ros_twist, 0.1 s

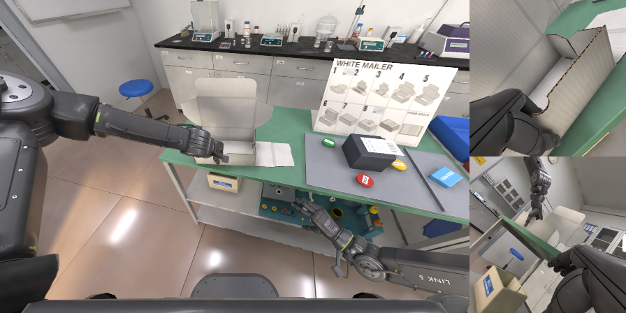R 342 -228 728, 55 46 -70, 54 44 72, 81, tips 13 -10 103, 18 88 105, 3 90 105, -11 90 102, -23 85 87. L 516 60 823, 0 0 -100, -96 28 0, 0, tips 14 -32 104, 17 -43 106, 3 -41 105, -10 -39 102, -23 -40 91. Base. Head 0 48. Camera 132 -1 1276, 67 0 -75, 0 -100 0

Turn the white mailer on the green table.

right_twist: {linear: {x: 0.000, y: 0.000, z: 0.000}, angular: {x: 0.00, y: 0.00, z: 0.00}}
right_gripper: {position: 0.080}
right_thumb: {thumb_x: 0.000, thumb_y: 0.000, thumb_z: 0.000}
right_index: {index_x: 0.000, index_y: 0.000, index_z: 0.000}
right_middle: {middle_x: 0.000, middle_y: 0.000, middle_z: 0.000}
right_ring: {ring_x: 0.000, ring_y: 0.000, ring_z: 0.000}
right_little: {little_x: 0.000, little_y: 0.000, little_z: 0.000}
left_twist: {linear: {x: 0.000, y: 0.023, z: -0.001}, angular: {x: -0.02, y: 0.01, z: -0.45}}
left_gripper: {position: 0.000}
left_thumb: {thumb_x: 0.000, thumb_y: 0.000, thumb_z: 0.000}
left_index: {index_x: 0.000, index_y: 0.000, index_z: 0.000}
left_middle: {middle_x: 0.000, middle_y: 0.000, middle_z: 0.000}
left_ring: {ring_x: 0.000, ring_y: 0.000, ring_z: 0.000}
left_little: {little_x: 0.000, little_y: 0.000, little_z: 0.000}
cmd_vel: {linear: {x: 0.000, y: 0.000}, angular: {z: 0.00}}
head: {pan: 0.00, tilt: 0.00}
